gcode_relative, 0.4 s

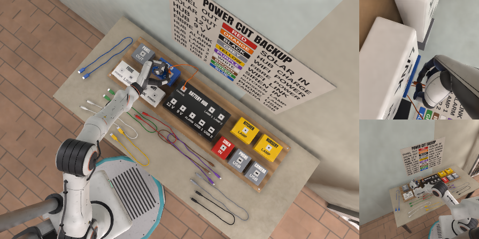R 703 434 77, 88 -33 -35, 36 93 2, 0, tips 23 54 154, 28 79 158, 9 64 90, -15 61 80, -31 59 73. Base. Camera 529 49 1277, 7 13 -99, 86 -51 0

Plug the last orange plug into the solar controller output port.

G91 G1 X-0.5 Y-0.5 Z-1.3 A0.0 B0.0 C0.0 S0.1
